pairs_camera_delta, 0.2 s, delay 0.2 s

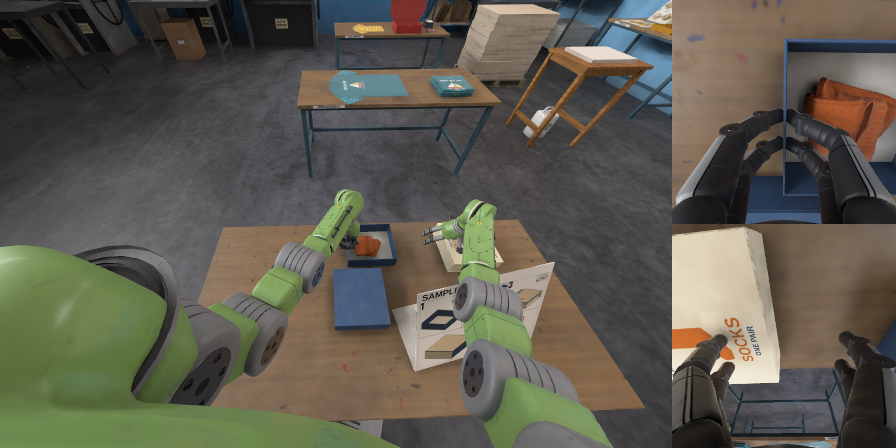R 428 58 903, 2 33 94, -100 0 2, 125, tips 19 -71 146, 18 70 147, -18 70 147, -18 -70 147. L 45 82 936, 1 61 79, 100 -2 1, 0, tips 18 7 146, 18 -6 147, -18 -6 147, -18 7 146. Base. Camera 835, 0 -61 -79

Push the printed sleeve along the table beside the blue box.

R: position x=-24 y=+1 z=+2 rotation rx=-1.3 ry=-6.1 rz=-6.3 grip=-15 thumb thumb_x=+0 thumb_y=+6 thumb_z=+1 index index_x=+0 index_y=+0 index_z=+1 middle middle_x=+0 middle_y=+0 middle_z=+0 ring ring_x=+0 ring_y=+0 ring_z=+0 | L: position x=+0 y=+0 z=+0 thumb thumb_x=+0 thumb_y=-13 thumb_z=-7 index index_x=+0 index_y=+20 index_z=-11 middle middle_x=+0 middle_y=+20 middle_z=-11 ring ring_x=+0 ring_y=-18 ring_z=-10 | base forward=+0 left=+0 turn_left=+0.0
